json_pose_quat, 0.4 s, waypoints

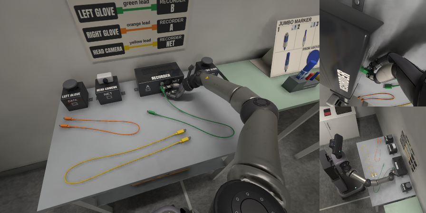R 613 -306 45, 62 78 -6, -8 -1 -100, 4, tips 9 31 104, 19 46 106, 5 47 105, -8 36 47. Base. Head -26 50. Camera 121 -38 569, 58 -28 -76, -44 -90 0
{"arm": {"position": [0.613, -0.306, 0.045], "rotation": [0.652, -0.681, 0.260, -0.208], "gripper": 0.004, "thumb": [0.009, 0.031, 0.104], "index": [0.019, 0.046, 0.106], "middle": [0.005, 0.047, 0.105], "ring": [-0.008, 0.036, 0.047]}, "base": [0.000, 0.000, 0.000], "head": [-0.459, 0.867]}

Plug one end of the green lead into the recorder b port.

{"arm": {"position": [0.606, -0.312, 0.047], "rotation": [0.653, -0.682, 0.259, -0.207], "gripper": 0.011, "thumb": [0.009, 0.026, 0.104], "index": [0.019, 0.051, 0.106], "middle": [0.005, 0.052, 0.106], "ring": [-0.008, 0.035, 0.047]}}
